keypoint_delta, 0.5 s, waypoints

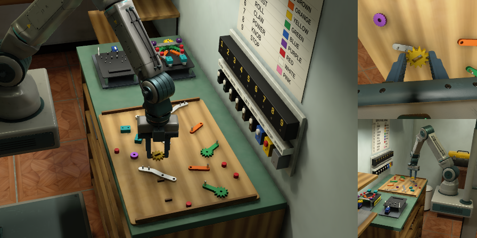R -27 962 1107, 1 100 0, 100 -1 10, 39. Base. Camera 1038, 2 60 80, 100 -3 0

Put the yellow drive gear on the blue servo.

R441468696515500487484500520 B500500500
